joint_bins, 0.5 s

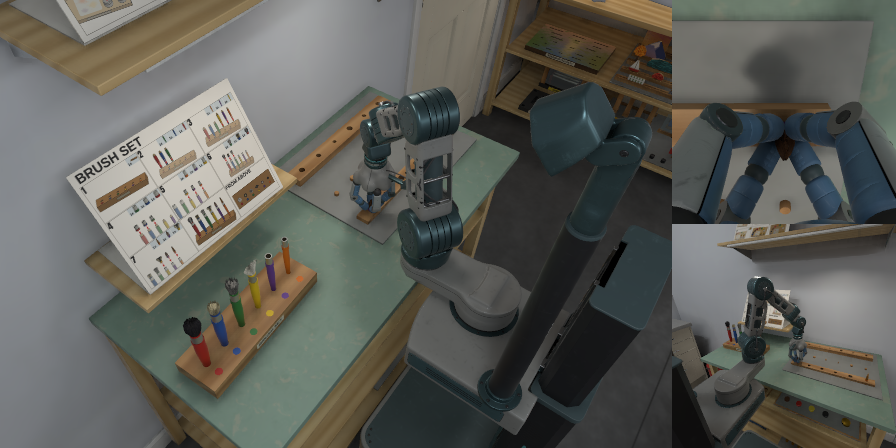R joints -2 33 9 132 0 39 -76, 469 -141 47, 0 0 -100, 71 71 1, 12, tips 0 -13 156, 14 0 156, 0 18 158, -16 0 157. Torso joints 593. Base. Camera -86 751 1184, 39 -52 -76, -80 -60 0

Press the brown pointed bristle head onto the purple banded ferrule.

127 126 95 115 128 175 131 0 128 130 126 124 129 124 128 125 124 132 129 124 128 128 128 128
